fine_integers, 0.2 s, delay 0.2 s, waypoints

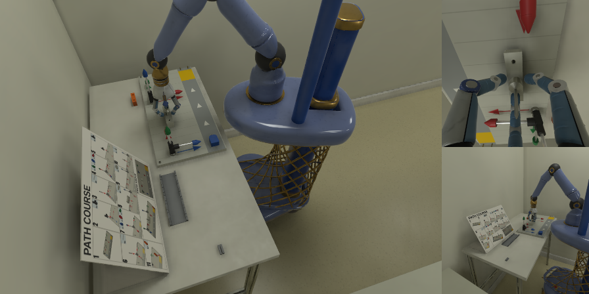R 472 62 66, 2 -1 -100, 98 -21 2, 36, tips 0 -26 146, 22 13 147, -23 13 147. Base. Camera 171 920 868, 5 -64 -77, -100 -7 -1
47150,6166,6630,24279,19611,142,3598,0,-2588,14640,2243,1338,14695,-2251,1294,14663,0,0,0

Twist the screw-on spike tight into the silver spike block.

47128,6164,6653,18490,25155,29,3621,0,-2593,14637,2294,1275,14692,-2197,1325,14659,-16,25,-2
